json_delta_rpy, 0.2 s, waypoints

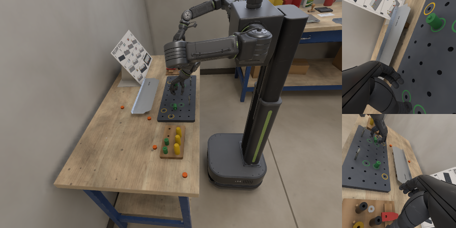R 421 -345 1035, 0 0 -100, 58 82 0, 81, tips 13 -10 103, 18 89 104, 3 90 105, -11 90 102, -24 88 86. L 418 55 926, 0 35 -94, -97 24 9, 35, tips 13 -15 104, 20 -63 106, 5 -63 105, -8 -34 55, -18 -33 49. Base. Camera 284 941 1593, 16 -72 -68, -99 -11 -11

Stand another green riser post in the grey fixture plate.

{"right": {"position": {"x": -0.1, "y": -0.4, "z": 0.0}, "rotation": {"roll": 0.1, "pitch": -0.1, "yaw": 0.0}, "thumb": {"thumb_x": -0.1, "thumb_y": 0.1, "thumb_z": 0.0}, "index": {"index_x": 0.1, "index_y": -0.1, "index_z": 0.0}, "little": {"little_x": 0.0, "little_y": -0.1, "little_z": 0.0}}, "left": {"position": {"x": 10.0, "y": 33.6, "z": -1.8}, "rotation": {"roll": 8.5, "pitch": -4.2, "yaw": 11.8}, "grip": 0.44, "thumb": {"thumb_x": 0.0, "thumb_y": 0.4, "thumb_z": 0.0}, "index": {"index_x": -0.1, "index_y": -0.3, "index_z": 0.0}, "middle": {"middle_x": 0.0, "middle_y": -0.1, "middle_z": 0.0}, "ring": {"ring_x": 0.0, "ring_y": 0.0, "ring_z": 0.1}, "little": {"little_x": 0.1, "little_y": 0.0, "little_z": 0.4}}, "base": {"forward": -0.1, "left": 0.1, "turn_left": 0.0}}
